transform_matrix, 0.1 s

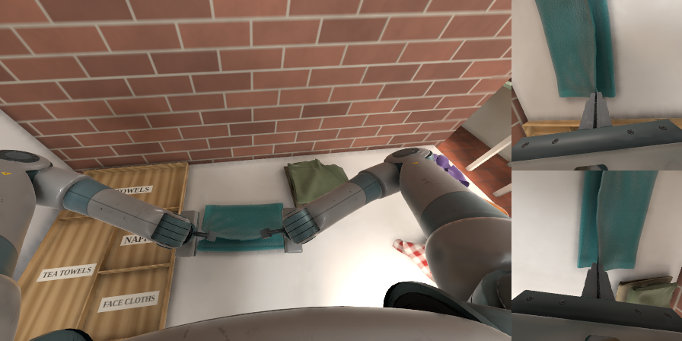R 375 -145 879, 29 -2 -96, 95 -8 29, 3. L 399 167 883, 29 -3 -96, -95 9 -29, 3. Base. Head -7 51. Camera 131 -8 1570, 63 -7 -78, -11 -99 0
right matrix: 0.084 0.955 0.286 0.375 0.997 -0.080 -0.025 -0.145 -0.001 0.287 -0.958 0.879; gripper: 0.003
left matrix: -0.091 -0.953 0.290 0.399 -0.996 0.087 -0.026 0.167 0.000 -0.292 -0.957 0.883; gripper: 0.003
base: 0.000 0.000 0.000
head: -0.114 0.884

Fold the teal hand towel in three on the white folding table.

right matrix: 0.093 0.949 0.301 0.362 0.996 -0.088 -0.029 -0.145 -0.001 0.303 -0.953 0.848; gripper: 0.000
left matrix: -0.091 -0.948 0.306 0.386 -0.996 0.087 -0.028 0.170 0.000 -0.307 -0.952 0.851; gripper: 0.004
